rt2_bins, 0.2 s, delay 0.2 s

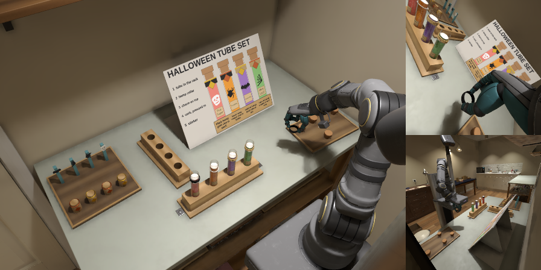R 393 -197 147, 0 -1 -100, 94 33 0, 15, tips 13 19 104, 13 56 105, 6 38 53. Base. Camera -69 493 960, 55 -39 -74, -57 -82 0

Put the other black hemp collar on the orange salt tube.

0 131 165 139 129 129 149 254 128 128 128 128 128 128 128 128 128 128 128 128
